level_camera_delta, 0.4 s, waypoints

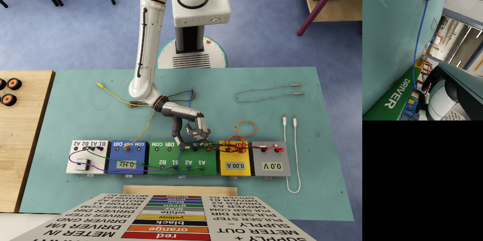R 22 688 121, 23 26 -94, 97 1 24, 1, tips 24 50 154, 25 84 157, 9 62 105, -14 57 94, -30 55 84. Base. Camera 774, -4 95 32, 100 5 0

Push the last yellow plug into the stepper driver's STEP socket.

R491491531500500500499t500499500i500501500m500500500r499499500l500500500 B500500500
